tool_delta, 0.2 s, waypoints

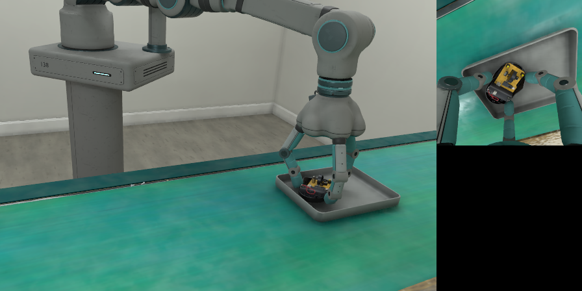R 232 362 695, 6 100 -5, 90 -7 -43, 72, tips 0 -47 179, 39 23 179, -39 22 178. Camera 388, 3 39 92, 100 -8 0

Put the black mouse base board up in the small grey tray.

R500500501500500500485t500508499i496494499m503496499
